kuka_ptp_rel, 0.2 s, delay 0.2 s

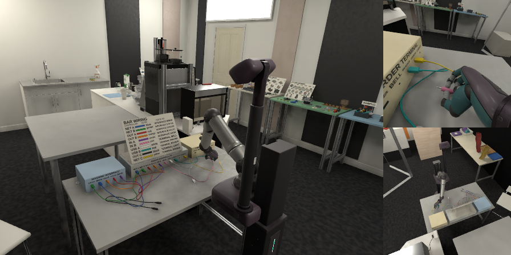R joints 3 58 -17 89 112 -26 -15, 614 -263 26, 46 -11 -88, -24 -97 0, 0, tips 18 34 106, 20 55 108, 7 43 64, -10 41 57, -21 40 52. Torso joints 703. Base. Camera -609 924 901, 73 -59 -34, -62 -79 4

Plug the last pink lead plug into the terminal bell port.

PTP_REL {A1 2.07, A2 -1.31, A3 2.21, A4 -1.60, A5 -0.40, A6 0.55, A7 -6.61}
GRIP(0.0)
SET_middle({middle_x 0.0, middle_y 0.9, middle_z -0.5})
